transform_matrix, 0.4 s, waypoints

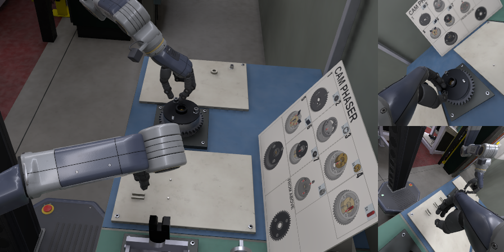R 388 -237 114, 1 0 -100, -34 94 0, 10, tips 15 35 125, 23 59 125, 6 60 125, -10 40 66, -21 39 60. L 432 85 80, 0 -2 -100, -100 6 -1, 12, tips 15 -33 125, 24 -60 125, 6 -61 125, -10 -40 66, -21 -39 60. Base. Camera 487 -793 802, -1 73 -69, 100 6 4
right matrix: -0.940 -0.341 0.005 0.388 -0.341 0.940 0.003 -0.237 -0.006 0.001 -1.000 0.114; gripper: 0.010; thumb: 0.015 0.035 0.125; index: 0.023 0.059 0.125; middle: 0.006 0.060 0.125; ring: -0.010 0.040 0.066; little: -0.021 0.039 0.060
left matrix: -0.056 -0.998 0.004 0.432 -0.998 0.056 -0.020 0.085 0.020 -0.005 -1.000 0.080; gripper: 0.012; thumb: 0.015 -0.033 0.125; index: 0.024 -0.060 0.125; middle: 0.006 -0.061 0.125; ring: -0.010 -0.040 0.066; little: -0.021 -0.039 0.060
base: 0.000 0.000 0.000

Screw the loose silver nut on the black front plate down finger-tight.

right matrix: -0.940 -0.341 0.005 0.388 -0.341 0.940 0.004 -0.238 -0.006 0.002 -1.000 0.114; ring: -0.010 0.040 0.065
left matrix: 0.496 -0.869 0.004 0.431 -0.869 -0.496 -0.003 0.085 0.004 -0.002 -1.000 0.073; gripper: 0.000; thumb: 0.015 -0.042 0.125; index: 0.024 -0.054 0.125; middle: 0.006 -0.053 0.125; ring: -0.010 -0.040 0.065
